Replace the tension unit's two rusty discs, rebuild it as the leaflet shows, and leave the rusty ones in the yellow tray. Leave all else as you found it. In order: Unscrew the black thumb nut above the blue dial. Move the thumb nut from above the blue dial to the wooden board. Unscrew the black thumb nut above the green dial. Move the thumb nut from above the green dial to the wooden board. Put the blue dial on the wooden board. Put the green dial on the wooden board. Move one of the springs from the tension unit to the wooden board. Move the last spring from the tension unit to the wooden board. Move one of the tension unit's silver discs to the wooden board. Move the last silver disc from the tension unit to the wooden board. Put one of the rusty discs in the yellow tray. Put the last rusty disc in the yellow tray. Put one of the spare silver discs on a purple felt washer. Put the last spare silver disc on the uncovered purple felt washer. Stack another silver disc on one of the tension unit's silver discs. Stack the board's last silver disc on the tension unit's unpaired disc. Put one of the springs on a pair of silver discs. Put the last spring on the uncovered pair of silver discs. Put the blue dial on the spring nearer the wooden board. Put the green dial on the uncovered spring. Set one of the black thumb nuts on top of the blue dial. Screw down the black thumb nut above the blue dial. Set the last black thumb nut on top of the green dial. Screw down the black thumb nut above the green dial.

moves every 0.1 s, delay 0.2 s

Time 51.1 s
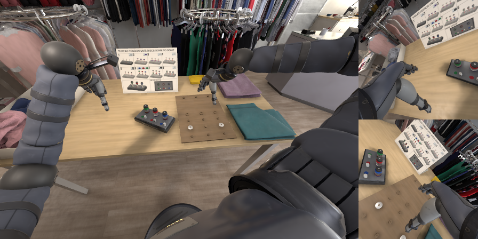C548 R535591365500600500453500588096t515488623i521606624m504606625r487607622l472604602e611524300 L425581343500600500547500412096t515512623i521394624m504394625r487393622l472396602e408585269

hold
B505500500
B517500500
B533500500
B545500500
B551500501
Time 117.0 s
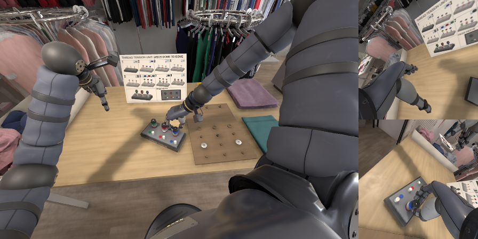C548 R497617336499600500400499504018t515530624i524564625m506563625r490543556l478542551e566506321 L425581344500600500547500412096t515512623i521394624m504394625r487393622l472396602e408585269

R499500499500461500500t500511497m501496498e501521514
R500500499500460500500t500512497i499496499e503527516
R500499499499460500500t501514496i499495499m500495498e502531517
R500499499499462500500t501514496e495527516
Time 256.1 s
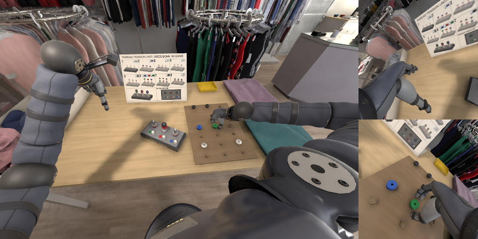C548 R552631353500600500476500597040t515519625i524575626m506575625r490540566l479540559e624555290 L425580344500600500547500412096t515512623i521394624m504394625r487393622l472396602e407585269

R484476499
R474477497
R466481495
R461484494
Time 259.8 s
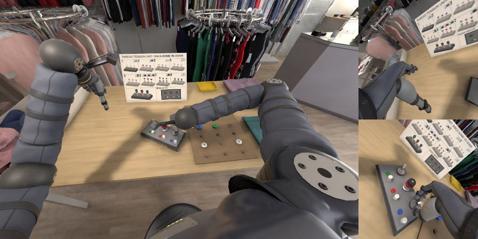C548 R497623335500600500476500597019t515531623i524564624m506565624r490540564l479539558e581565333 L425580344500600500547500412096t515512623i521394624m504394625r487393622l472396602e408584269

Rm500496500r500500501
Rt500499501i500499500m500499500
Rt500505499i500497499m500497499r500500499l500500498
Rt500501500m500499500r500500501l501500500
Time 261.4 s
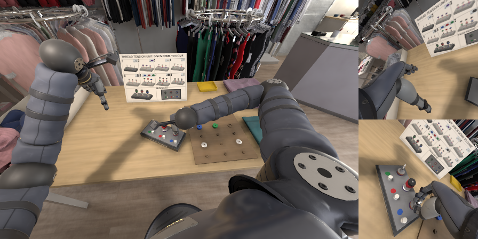C548 R497623335500600500476500597007t515536623i524557625m506558625r490540562l479539556e581565333 L425580344500600500547500412096t515512623i521394624m504394625r487393622l472396602e408584269

hold
hold
R500498500
R500496501
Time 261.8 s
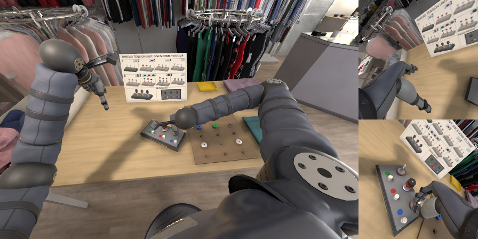C548 R497623335500600500476500597007t515536624i524557625m506558624r490541560l479540554e581565333 L425580344500600500547500412096t515512623i521394624m504394625r487393622l472396602e408584269

R501494501
R501492500
R500492499
R500492500
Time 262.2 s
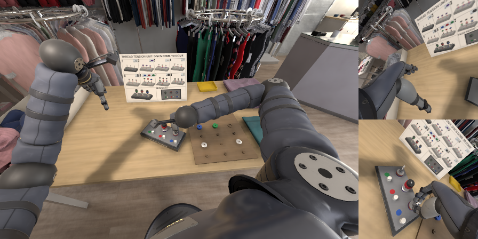C548 R497621335500600500476500597007t515536624i524557625m506558624r490541560l479540554e581565333 L425580344500600500547500412096t515512623i521394624m504394625r487393622l472396602e408584269

R499491501
R500491500
R500492499
R500492500
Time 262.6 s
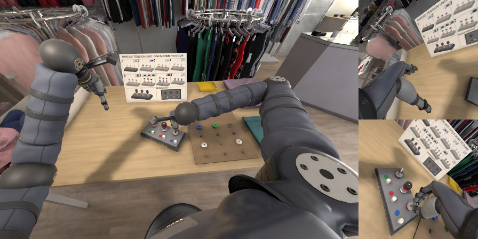C548 R497617335500600500476500597007t515535624i524557625m506558624r490541560l479540554e581563333 L425580344500600500547500412096t515512623i521394624m504394625r487393622l472396602e408584269

R500492500
R500492500
R500493500
R501495500
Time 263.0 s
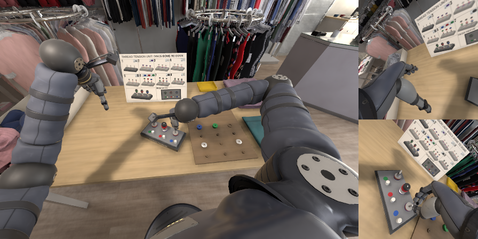C548 R497614335500600500476500597007t515536624i524557625m506558624r490541560l479540554e581562333 L425580344500600500547500412096t515512623i521394624m504394625r487393622l472396602e408584269

hold
R500499500
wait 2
R500497500
R501494501
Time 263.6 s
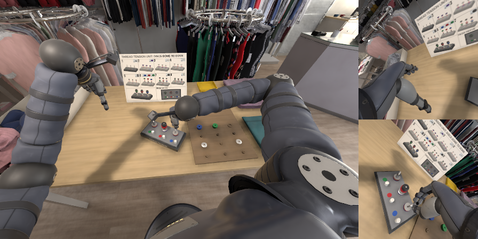C548 R497612335500600500476500597007t515536624i524557625m506558624r490541560l479540554e581561333 L425580344500600500547500412096t515512623i521394624m504394625r487393622l472396602e408584269

R505495505e506493497
R510497510
R515500516t501504499m500498500r500501499l500500499
R519504522
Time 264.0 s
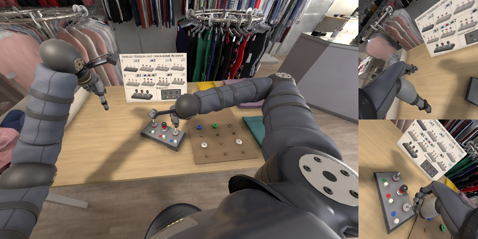C548 R498610336500600500476500597007t515536624i524557625m506558624r490541560l479540554e583559332 L425580344500600500547500412096t515512623i521394624m504394625r487393622l472396602e408584269

R523505526
R525505528
R526505529
R526505529
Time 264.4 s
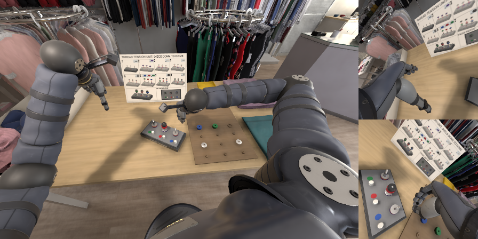C548 R506612346500600500476500597007t515536624i524557625m507558625r490542559l479540553e593559327 L425580344500600500547500412096t515512623i521394624m504394625r487393622l472396602e407585269

R525507528
R523510527
R519512523
R515513517
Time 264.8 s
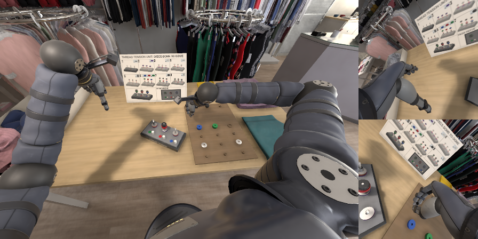C548 R517614359500600499476501597007t515536624i524557625m507558625r490542559l479540553e603559319 L425580344500600500547500412096t515512623i521394624m504394625r487393622l472396602e407585269

R511514513
R509515511
R508517508
R507517507
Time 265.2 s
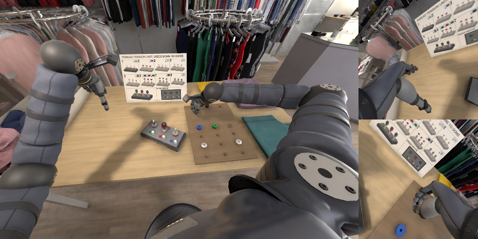C548 R524620367500600500476500597007t515536624i524557625m507558625r490542559l479540553e606560316 L425580344500600500547500412096t515512623i521394624m504394625r487393622l472396602e407585269

R505517506
R503516505
R502512503
R500507501
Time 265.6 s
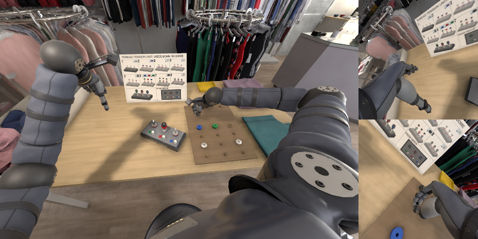C548 R527628370500600500476500597007t515536624i524557625m507558625r490542559l479540553e607562316 L425580344500600500547500412096t515512623i521394624m504394625r487393622l472396602e407585269

R500503500
hold
hold
R500501500
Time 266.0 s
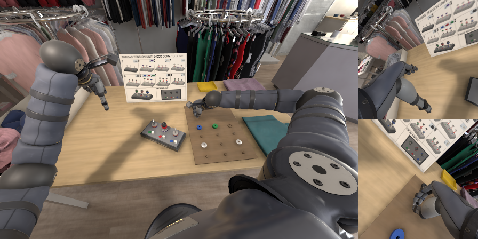C548 R528632371500600500476500597007t515536624i524557625m507558625r490542559l479540553e606563316 L425580344500600500547500412096t515512623i521394624m504394625r487393622l472396602e407585269

R499502500t501505499m500497499
R499503500
R500503500
R501502499
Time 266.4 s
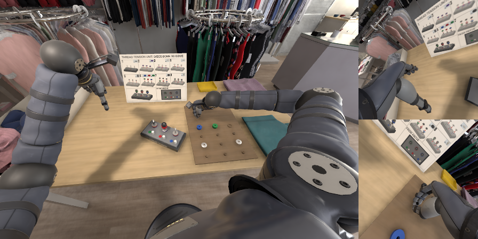C548 R528632371500600500476500597007t516536624i524557625m507557625r490542559l479540553e606563316 L425580344500600500547500412096t515512623i521394624m504394625r487393622l472396602e407585269

R501502499t500503499i500498500m499498499
Rr500499501l500500501
hold
Rt500502499m500499499
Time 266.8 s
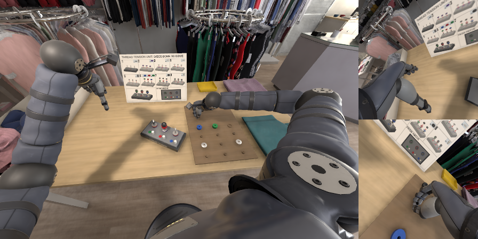C548 R528633371500600500476500597007t516536624i524558625m506557625r490542559l479540553e606563316 L425580344500600500547500412096t515512623i521394624m504394625r487393622l472396602e407585269

Rr500500501l501500501
Rt500501500i499499500
Rt500501500i500499500m500500501l499500500
Rt500499500i500501500m500501500r500500499l499500499
